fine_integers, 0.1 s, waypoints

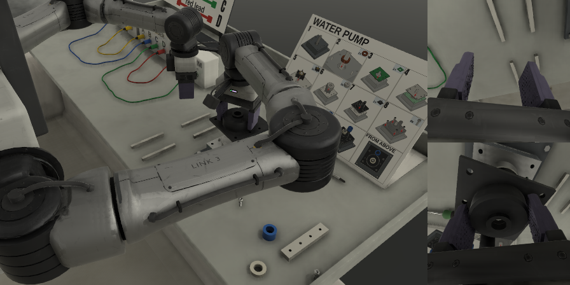R 534 -35 140, 1 -1 -100, -43 90 -1, 68. L 520 166 126, 0 1 -100, -50 -87 -1, 61. Base. Camera 31 -610 687, 47 62 -64, 80 -59 1
53394,-3538,14004,-6978,30582,-143,6829,51990,16620,12608,-30277,8135,65,6054,0,0,0

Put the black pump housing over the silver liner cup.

53348,-3240,14017,-7998,30312,-131,5835,51973,16554,12559,-30284,8139,73,6054,3,-24,2
